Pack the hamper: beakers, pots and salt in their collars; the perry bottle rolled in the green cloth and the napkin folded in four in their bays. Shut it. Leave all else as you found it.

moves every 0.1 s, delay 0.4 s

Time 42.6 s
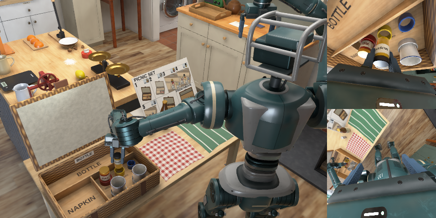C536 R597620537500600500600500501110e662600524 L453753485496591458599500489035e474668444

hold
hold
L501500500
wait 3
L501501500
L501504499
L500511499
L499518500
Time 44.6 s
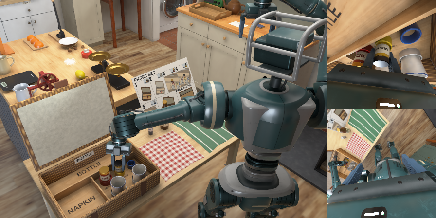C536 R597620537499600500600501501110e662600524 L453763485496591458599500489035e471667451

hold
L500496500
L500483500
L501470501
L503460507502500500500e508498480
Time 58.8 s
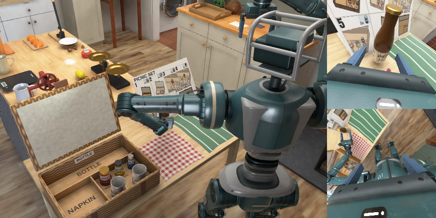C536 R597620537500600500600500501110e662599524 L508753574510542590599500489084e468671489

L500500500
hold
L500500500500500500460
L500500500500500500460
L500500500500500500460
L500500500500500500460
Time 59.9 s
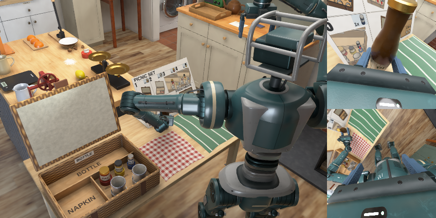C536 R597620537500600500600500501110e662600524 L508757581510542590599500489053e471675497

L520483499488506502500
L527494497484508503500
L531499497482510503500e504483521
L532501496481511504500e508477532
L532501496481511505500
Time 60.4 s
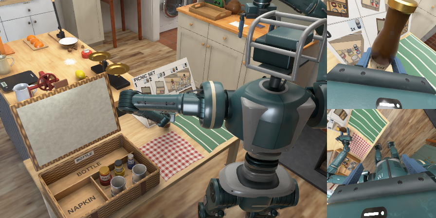C536 R597620537500600500600500501110e662600524 L513752581514554583599501483053e469671495

L531502495480511507500e523467548
L530502496480510508500e528472547
L530502496481510509500e533477545
L532502495480511511500e539479545
L534501495479512512500e543488543
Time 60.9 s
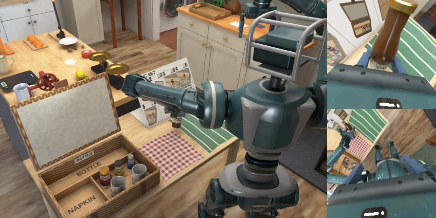C536 R597620537500600500600500501110e662599524 L531753578522581554593500463053e476657513

L536502494479513513500e542502538
L537502492478513514500e539517533
L536501492478513516500e541525530
L535500492479513517500e547529528
L535502493481514518500e558526527
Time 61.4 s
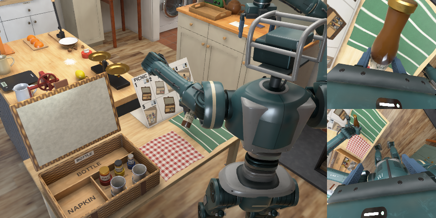C536 R597620537500600500600500501110e662599524 L548755575508599514582501443053e497650537

L533506494483513518500e568522522
L522515496489509513500
L510523498495504507500
L502517499
L500505500
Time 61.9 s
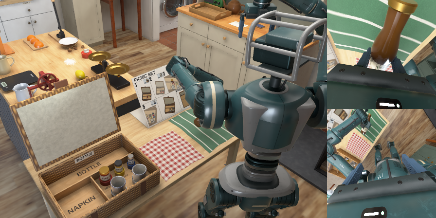C536 R597620537500600500600500501110e662600524 L565756572477595480566500425053e519662550

L500499501500500500500
hold
hold
L495510503
L491521505
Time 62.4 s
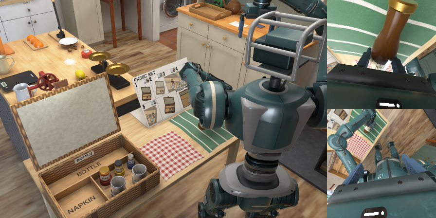C536 R597620537500600500600500501110e662600524 L570764571467591474561500421053e536671553

L493523503e499522496
L498517501
L500509500
hold
hold
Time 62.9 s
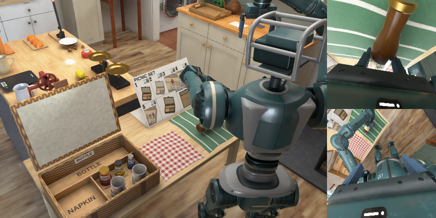C536 R597620537500600500600500501110e662600524 L568770572467591474561500421053e536675552

hold
L500502500500500500521
hold
hold
L499500500
hold
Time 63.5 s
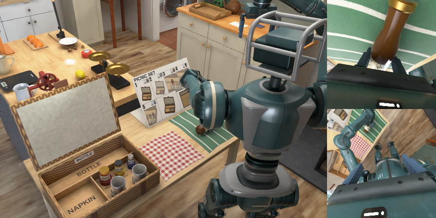C536 R597620537500600500600500501110e662600524 L568773572467591474561500421052e537680552

hold
L500497500
L500484500
L501468500501500499500
L502455498502500497500
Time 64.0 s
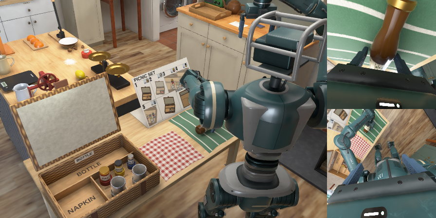C536 R597620537500600500600500501110e662600524 L567774572467591474561500421074e536680551

L502453492504500494500e473463499
L505471473508500490500
L508493453510500487500
L509507445510500486500
L509514446510500487500
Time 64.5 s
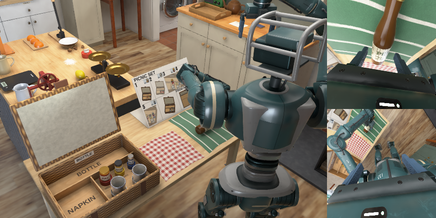C536 R597620537500600500600500501110e662600524 L568761572469592476561500421074e530671552

L508518453508500488500
L506517465506500491500e488513494
L503510481503500495500e495508497
L501503493501500498500e498502499
Le501500500
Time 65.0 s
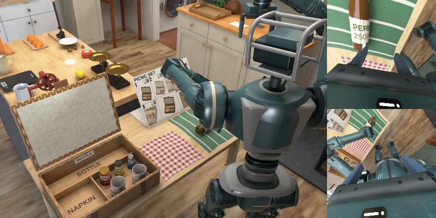C536 R597620537500600500600500501110e662600524 L571757549491599494561501421074e512664547

L500500501
hold
R499501500499500501500
R495503500498500502500
R491506499496500505500
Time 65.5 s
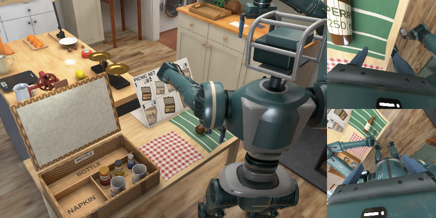C536 R597620537500600500600500501110e662600524 L573761539500600500561500421074e509667545

R486509499493501508500
R482510498490502510500
R477511497487502512500e502511512
R473511496484504514500e503512513
R470510494482506516500e504516516
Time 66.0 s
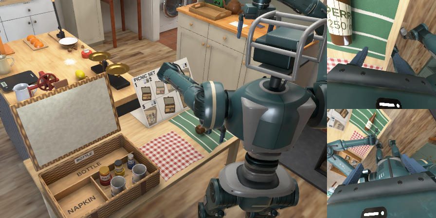C536 R594622537494600495600506501110e662602527 L573761539500600500561500421074e509667545

R467508494479508518500e505520519
R465503495475509519500e505523520
R465498498472512519500e505525520
R465495502469515518500e506528520
R466491508465517517500e506531520
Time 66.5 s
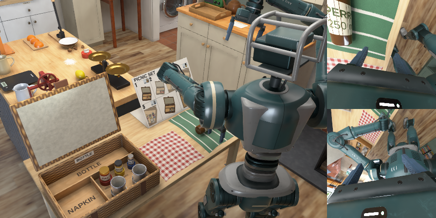C536 R581627535471591472596528490110e663608533 L573761539500600500561500421074e509667545

R468488517463519516500e506533519
R471488527461521514500e507536518
R475492536458522512500e507537516
R479498546456523510500e507538514
R483508555455524507500e507540512
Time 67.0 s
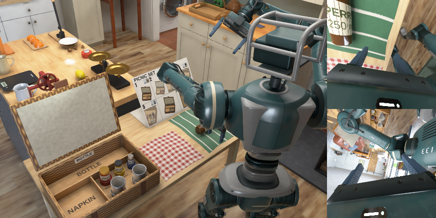C536 R562626535434550444575540447110e666622544 L573761539500600500561500421074e509667545

R488519560455524504500e508540509
R492532561455524501500e506540507
R497545560455523498500e505538505
R501557555456521496500e507538502
R505566547458520495500e507537500
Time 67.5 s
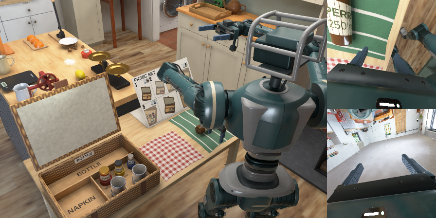C536 R548624557407493464537490408110e669642552 L573761539500600500561500421074e509667545

R508572538460519493500
R510575528463517492500
R512575517466515491500e504529496
R513572509469513491500e504527495
R513566501473511491500e503523495
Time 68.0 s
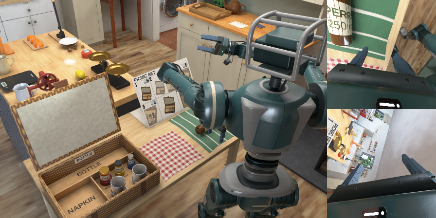C536 R548651588402488517499419441110e672663555 L573761539500600500561500421074e509667545

R512559496476509491500e504519495
R511549493480507492500e502515496
R510539492484506493500e502510497
R508529493488504495500e501509497
R505519495492503496500e501506498
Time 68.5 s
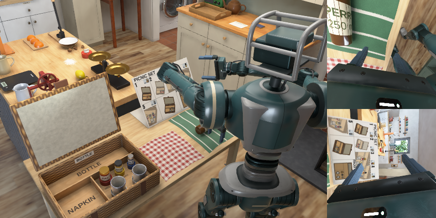C536 R555695596413527541474404509110e675681552 L573761539500600500561500421074e509667545

R503509497
hold
hold
hold
R512514494495502493460 L500500500500500500466
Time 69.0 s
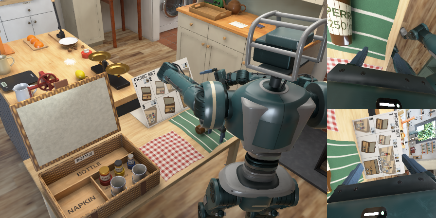C536 R559712592420545540467412534110e676685550 L573761539500600500561500421074e509667545

R525529487490504485460
R532535482487505482460
R534537481486505481460
R536540480485506479460
R538541479485506478460
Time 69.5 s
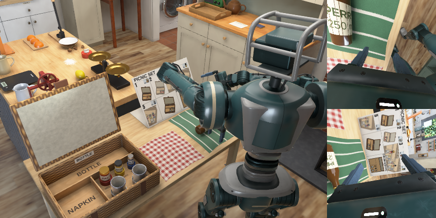C536 R565719589427557538459419542101e678683550 L573761539500600500561500421062e509667545

R539540478485506478466
R539539478485506478500
R538538478485506478500
R537537478486506479500
R534533480487505481500
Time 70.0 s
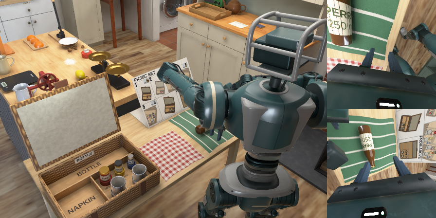C536 R586740577460588524440455566056e681680550 L573761539500600500561500421040e509667545

R529527483488504484500e492503501
R517515490493503490500
R506505497
hold
hold
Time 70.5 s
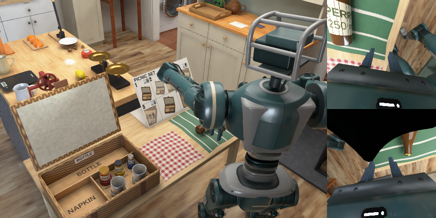C536 R604757567494600504438493578040e678682550 L573761539500600500561500421040e509667545

R500513500 L500513500
R500526500 L500526499
R500530500 L500530499
R500528501 L500528500e500527495
R501523500 L500523500e498524494
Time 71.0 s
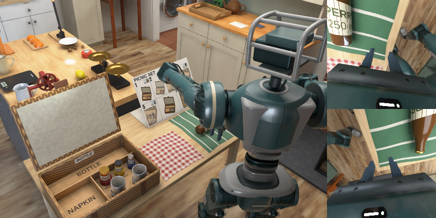C536 R607760565500600500439500579040e677683551 L573762539500600500561500421040e509667545

R500516500 L500516500
R499508501 L499511500
L499511500
hold
hold
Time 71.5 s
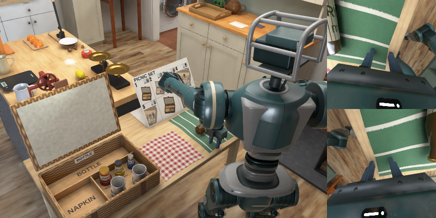C536 R607775565500600500439500579040e674690549 L573775539500600500561500421039e511679544

R501502500499500500460 L499507500498500499490
L499503500498500499490
L500502500499500499490
R501501499 L501502498499500498490
L501502498499501498490
L501502498499500499490
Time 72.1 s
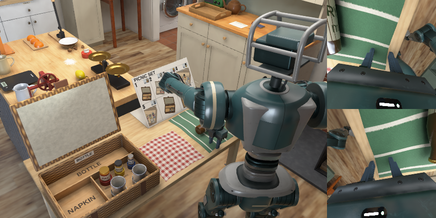C536 R607775565499600501439499579039e674691548 L573775539499600501561502421039e511679544

L500502498499500500490
L500503498499500500494
L500503498499500499495
hold
hold
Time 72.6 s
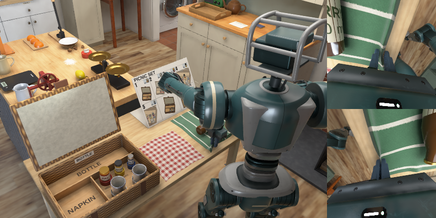C536 R607775565499600500439499579002e674691548 L573775539500600501561501421011e510679544

hold
R507500492 L506501491
R512499485 L511500484
R514498483 L514499481
R513498483 L514498482
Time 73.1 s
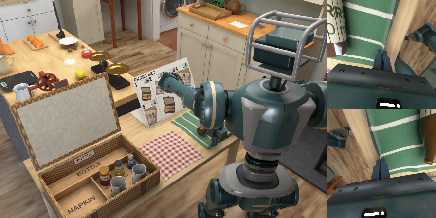C536 R607775565499600500439499579002e674691548 L573775539500600501561500421003e510679544

R514498484 L513497483
R513496485 L512496483
R509490488 L509491487
R504483495e506488503 L504483494e504491503
R497475505 L496474505e494479503
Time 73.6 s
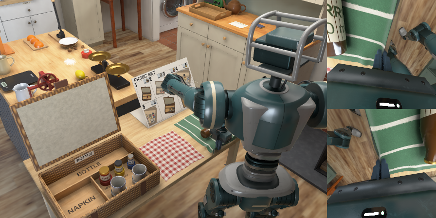C536 R612775558499600500439500579002e681691547 L579774532500600500561500421003e514682545

R489470515 L489469515
R482471522 L483472522
R479477526 L479478526
R478485529 L477485529
R477492530 L477492530
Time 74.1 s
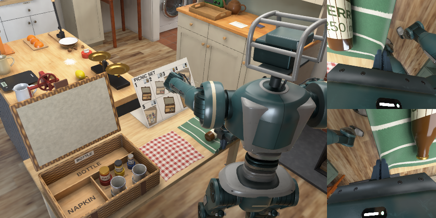C536 R615767554499600500439500579002e685686547 L582766528500600501561500421003e516679547

R478499528 L478499528
R480504525 L479504526
R484508521 L482508522e493498495
R487509517 L486509517e498499498
R493506510 L493506509
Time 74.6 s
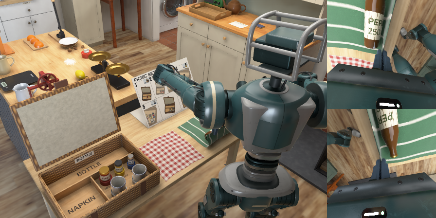C536 R603756571500600499439500579002e671681552 L569756544500600500561500421003e501667541

L498502503
hold
hold
R500500500
hold
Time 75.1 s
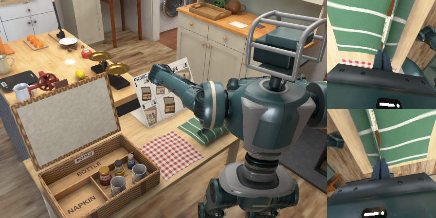C536 R596759579500600499439500579002e663683553 L562759553500600500561499421003e499666539

R500500500500500500524 L500500499500500500523
hold
hold
hold
hold
hold
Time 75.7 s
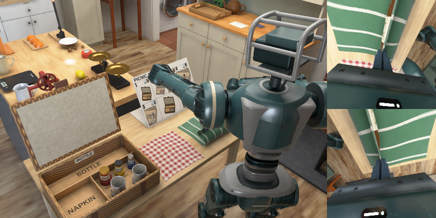C536 R596759579500600500439500579008e663683553 L562759553500600500561500421004e499666539

R501499500 L501499500
R511494504 L508494500
R523487509 L518489500
R534481512 L531492500
R540478514e534483498 L541499500
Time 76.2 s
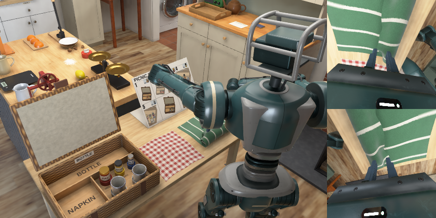C536 R596759579500600500439500579026e663683553 L562759553500600500561500421026e499666539

R537480513e530483497 L541503500
R530483511 L536504499
R517490506 L521513500
R506497502 L504522503
R500500500500500499500 L489516514
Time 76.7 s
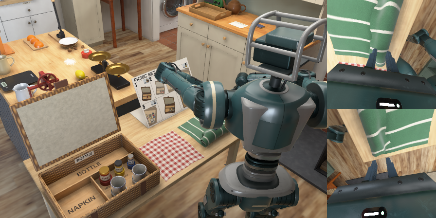C536 R610752584499600500439500579026e675678552 L575756553500600500561500421026e508667545

L480504525e488496496
L474504531e485493495
L474505532
L473505532
L475503530
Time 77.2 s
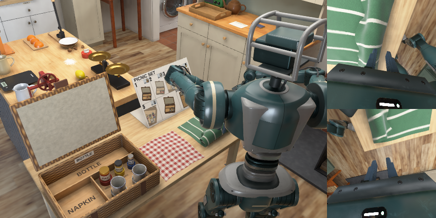C536 R618747587500600500439500579026e682675551 L583762555500600500561500421025e517672548

L474502531
L475503530
L482493520
L494482507
L509480490e498486500
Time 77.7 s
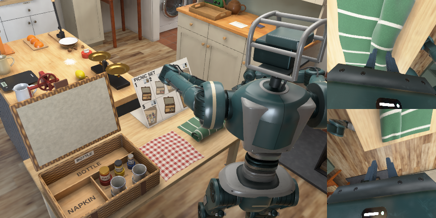C536 R618747587500600500439500579026e682675551 L569762574501600499561499421026e510670545

L520487475e504489503
L525498469e509496505
L524506470
L515516481
L502524496
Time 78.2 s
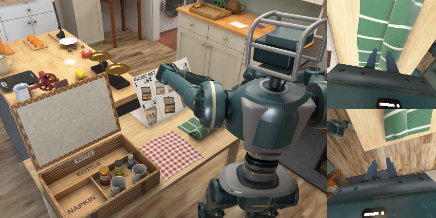C536 R618747587500600500439500579026e682674551 L565756579500600500561499421026e507667545

L489516513
L480505525
L475503530
R500501501 L473503532
L473505532e498501499
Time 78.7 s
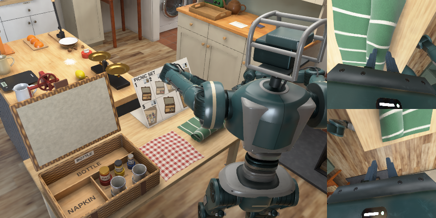C536 R618747587500600500439500579026e682675551 L573762568500600500561500421026e511670546

L474505531501500501500
L475503531
L476499530
L484488520
L495479506
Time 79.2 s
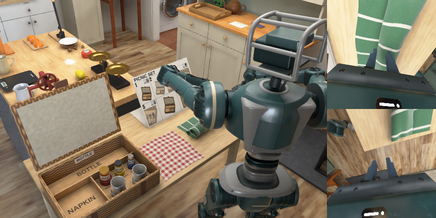C536 R618747587500600500439500579026e682675551 L562762583501600499561499421026e509670545

L509480490
L520488476e495487498
L525498469e499492500
L525506469e502499501
L515516481e505507502
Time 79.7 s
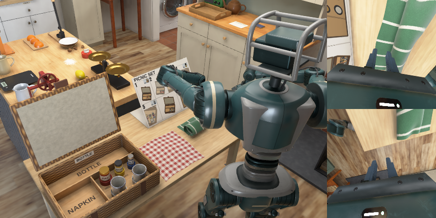C536 R618747587500600500439500579026e682675551 L553758595500600500561500421026e508670544

L503523496e506512502
L490517513e504511501
L480505525e501505500
L474504530
L474505531
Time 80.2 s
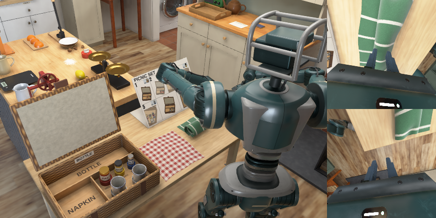C536 R618747587500600500439500579026e682675551 L563760581500600500561501421026e509670545

L473504531
L475502530
L476499530
L477498529
L485489520
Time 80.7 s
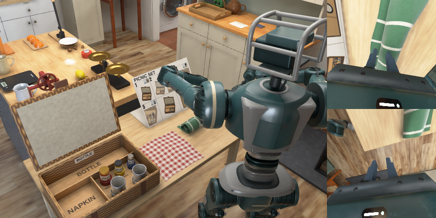C536 R618747587500600500439500579026e682675551 L552763595500600499561500421026e510673545

L494479507
L503480496e491482498
L509487488
L512491485
L511492486
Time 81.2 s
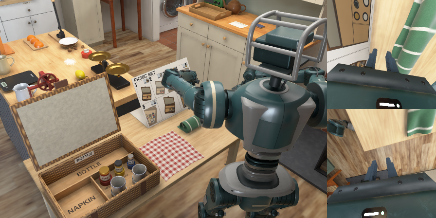C536 R618747587500600500439500579026e682675551 L542761608500600499561499421026e513675546

L508494491
L503498497
hold
hold
hold
